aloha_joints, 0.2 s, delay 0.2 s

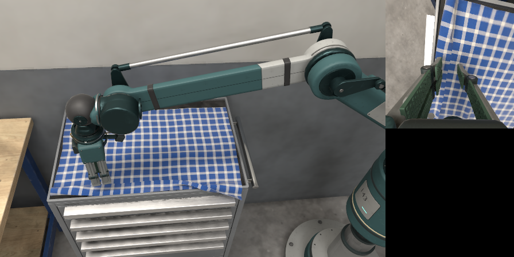R joints 2 57 103 -1 90 -10, 1162 -41 67, 1 -2 -100, 14 -99 2, 39. Torso joints 180. Camera 963 621 1014, -10 -66 -74, -99 11 4
[0.032, 0.994, 1.796, -0.015, 1.563, -0.174, 0.24, 0.180]

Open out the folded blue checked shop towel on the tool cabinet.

[0.026, 0.991, 1.859, -0.011, 1.572, -0.027, 0.24, 0.180]
